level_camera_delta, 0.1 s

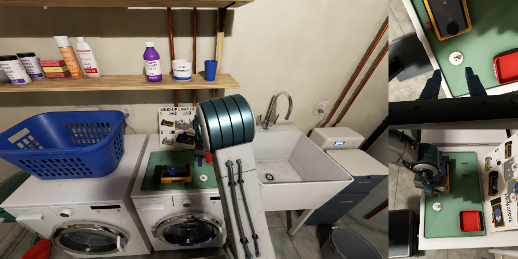R 34 562 528, 0 100 -1, 19 1 98, 42. Base. Camera 717, 0 57 82, 100 0 0

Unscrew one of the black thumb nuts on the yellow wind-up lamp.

R451505514501548500500 B500500500
